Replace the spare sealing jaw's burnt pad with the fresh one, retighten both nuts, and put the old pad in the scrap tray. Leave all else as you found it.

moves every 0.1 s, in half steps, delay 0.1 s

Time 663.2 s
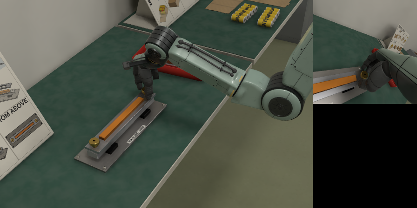C538 R487705535501600500463500593037t520528649i531585650m508584650r487548579e577669472

R502498500500448500500i500499500
R500498500500448502500
R500500500500448502500
R500500502500446502500
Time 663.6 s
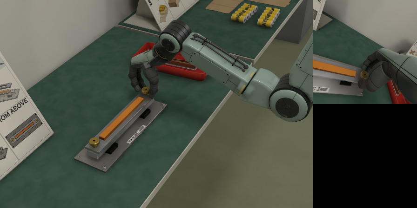C538 R487705534501600500430500571038t520528649i531584650m509585650r487548579e582670473

R500500502500446502500
R502500502500448500500t500501500m500499500
R502500500498448500500
R500498502498450500500i500499500
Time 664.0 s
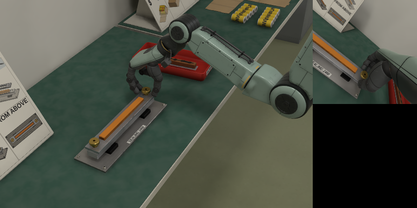C538 R487705535500600500407500537037t520528649i531584650m509584650r487548579e582670477

R500498502500456500500
R500500500500462500500
R500500500498472500500
R500500500498482500500
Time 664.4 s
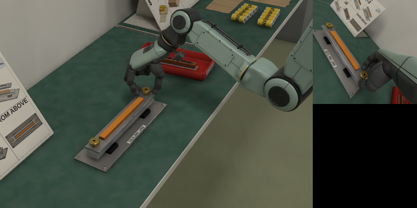C538 R487705535500600500400500508036t520529649i531583650m509584650r487548579e579668482

R500498502500490500500
hold
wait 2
Rm500499500
R500502498t500505499i500498499m499497499r500500499
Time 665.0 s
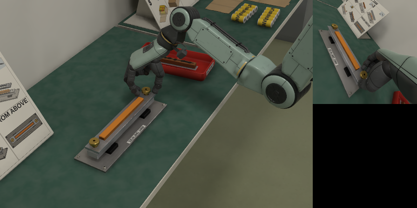C538 R487705535500600500400500504036t520529649i531583650m509584650r487548579e579668483

Rt500501500i500499500m500498500r500501500
Rt500504500i500496500m500496500
Rt500505501i500493501m500493501r500500501
Rt500509500i500490500m500495500
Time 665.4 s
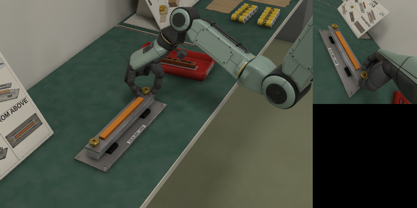C538 R487705535500600500400500504027t520533649i531579650m508579650r487549579e579668483

Rt500504500i500495500m500495500
Rt500501500m500498500
Rt500505499i499498499m500496499r500500499
Rt501510498i499496499m500495498r500500496
Rt501513496i499494498m500494497
Rr500500496
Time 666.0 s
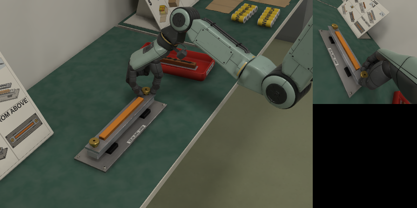C538 R487705535500600500400500504021t520535649i531574650m508575650r487548577e579668483

R500500500498502500500t501513496i499494498m499493497r500500497
R500500500500506500500m499493498r500500497
R500500500500510500500r500500497
R500500500500514502500r500501497
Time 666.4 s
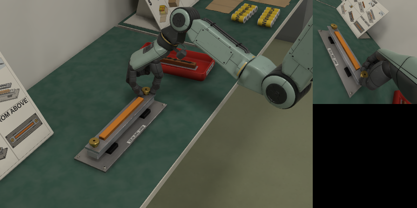C538 R487705535500600500400500507020t519536648i531574650m508575650r487548573e579668482

R500502500500518500500
R500502500500522500500r500501497
R500502500500526500500
R500502500500530500500t502513497r500501497
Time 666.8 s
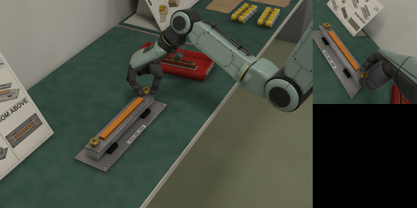C538 R487705535500600500402500521020t519536648i531574650m508575650r487550570e581669479

R500502500500530500500
R500502500500530500500
R500502500500530500500r499502499
R500502500500530500500
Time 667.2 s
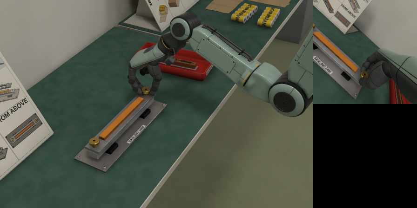C538 R487705535500600500410500543020t519535649i531574650m508575650r487550568e582670476

R500502500500530500500
R500502500500530500500
R500500500500530498500
R500500500500530498500
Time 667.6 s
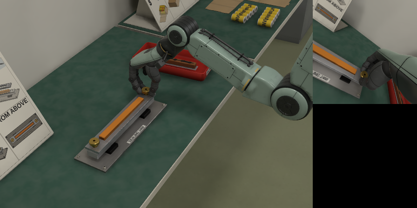C538 R487705535500600500422500563020t519535649i531574650m508575650r486552567e582670474

R500502500500530500500
R500502500500530500500
R500502500500530500500
R500502500500530500500
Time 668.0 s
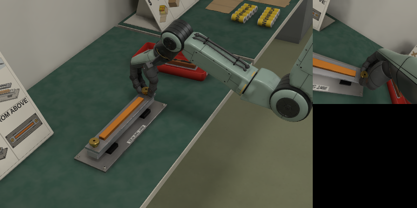C538 R487705535500600500438500579020t519536649i531574650m508575650r486552567e581670473

R500502500500530500500
R500502500500530500500
R500502500500530500500
R500500500500530498500t504513497
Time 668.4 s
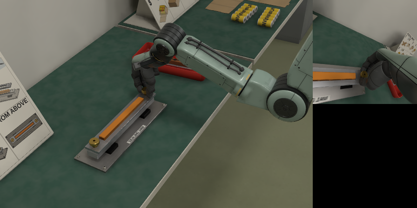C538 R487705535500600500458500591020t519536649i531574650m508575650r486552567e578669472

R500500498500528498500
R500502500500526500500
R500502500500524500500
R500502500500520500500
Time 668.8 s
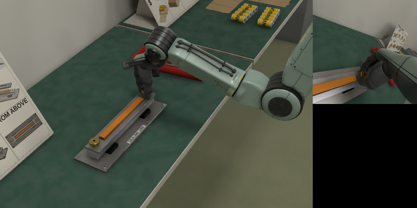C538 R487705535500600500478500598019t520536649i531574650m508575650r486552567e574668473

R498502500500516500500
R500502500500512498500
R500502500500508498500
hold
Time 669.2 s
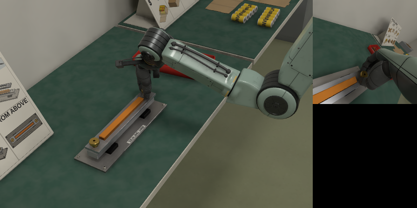C538 R487705535500600500489500599019t520536649i531574650m508575650r486552567e572667473

hold
Rt501509498i499495499m500495498
Rt500503499i500498499m500498499
Rt500499500i500501500m500501500
hold
Rt500499500i500501500m500501500
Rt500499500i500501500m500501500
Rt500497500i500503500m500503500
Rt500493500i500508500m500509500r500498504
Rt500492500i500509500m500509500r500499506
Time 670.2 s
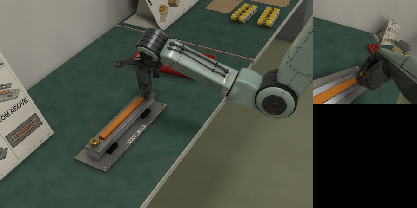C538 R487705535501600500490500600025t520534649i531577650m508578650r486552567e571667473

Rt500492500i500508500m500506500r500499506
Ri500505500m500501500r501499507
Ri500502500m500498500
R500500500500498500500i500498500r501498505
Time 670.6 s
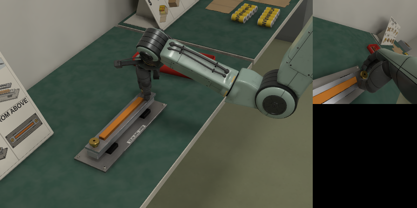C538 R487705535501600500490500600040t520526648i531586650m508585650r486550576e571667473

R500500500500492500500i500497500
R500500500500484500500t499500500i500501500r500499502
R500500498500476500500t500506500i499500500m500498499r499500500
R500500498500468502500t500509499i500499500m500497499r500500496
